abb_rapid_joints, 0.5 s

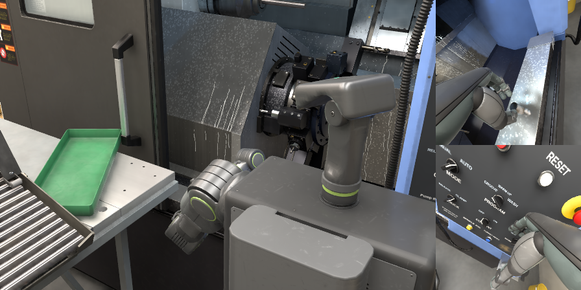R joints 49 127 135 121 -75 51, 337 -367 1289, 0 0 -100, 100 0 0, 114, tips 18 -13 147, 25 124 148, 5 125 149, -15 125 145, -33 123 122. L joints 22 34 92 57 -82 -35, 644 377 764, 2 2 -100, -70 72 0, 37, tips 19 -31 147, 25 -84 149, 5 -87 148, -15 -88 145, -33 -91 130. Torso joints 671. Camera -669 -224 1754, 75 49 -45, 55 -84 0
T_ROB_R: MoveAbsJ [48.7,126.5,135.2,121.5,-75.0,51.0], vmax, fine, tool0;
T_ROB_R: g_MoveTo 114.2;
T_ROB_R: Set_thumb [17.7,-12.6,147.0];
T_ROB_R: Set_index [25.1,124.1,148.4];
T_ROB_R: Set_middle [4.7,124.6,149.1];
T_ROB_R: Set_ring [-14.9,125.1,144.7];
T_ROB_R: Set_little [-33.4,122.9,122.4];
T_ROB_L: MoveAbsJ [22.2,34.3,92.5,57.0,-82.2,-35.0], vmax, fine, tool0;
T_ROB_L: g_MoveTo 36.6;
T_ROB_L: Set_thumb [18.7,-31.3,146.7];
T_ROB_L: Set_index [24.8,-84.2,148.7];
T_ROB_L: Set_middle [4.7,-87.3,148.2];
T_ROB_L: Set_ring [-14.6,-88.0,144.7];
T_ROB_L: Set_little [-32.8,-90.9,130.1];
Set_torso [670.9];

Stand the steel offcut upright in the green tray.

T_ROB_L: MoveAbsJ [21.3,32.6,88.7,56.5,-79.6,-37.8], vmax, fine, tool0;
T_ROB_L: g_MoveTo 45.3;
T_ROB_L: Set_thumb [17.6,-24.0,148.5];
T_ROB_L: Set_index [24.8,-86.9,149.7];
T_ROB_L: Set_middle [4.7,-87.9,149.2];
T_ROB_L: Set_ring [-14.6,-87.8,144.7];
T_ROB_L: Set_little [-32.9,-90.1,130.1];
